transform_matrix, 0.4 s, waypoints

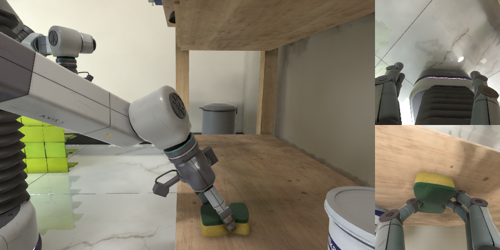R 477 -482 26, 44 -24 -87, 49 87 0, 40, tips 0 -35 146, 12 24 147, -12 20 147. L 407 78 178, 0 0 -100, 0 -100 0, 126, tips 0 75 145, 12 -74 147, -12 -74 147. Camera 139 -709 278, 72 67 -18, 69 -73 0
right matrix: -0.756 0.486 0.438 0.477 0.422 0.874 -0.241 -0.482 -0.500 0.002 -0.866 0.026; gripper: 0.040; thumb: 0.000 -0.035 0.146; index: 0.012 0.024 0.147; middle: -0.012 0.020 0.147
left matrix: 1.000 0.001 -0.001 0.407 0.001 -1.000 -0.001 0.078 -0.001 0.001 -1.000 0.178; gripper: 0.126; thumb: 0.000 0.075 0.145; index: 0.012 -0.074 0.147; middle: -0.012 -0.074 0.147

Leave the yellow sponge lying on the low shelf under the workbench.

right matrix: -0.758 0.487 0.434 0.475 0.423 0.873 -0.241 -0.482 -0.496 0.001 -0.868 0.025; gripper: 0.023; thumb: 0.000 -0.028 0.144; index: 0.012 0.018 0.145; middle: -0.012 0.015 0.146
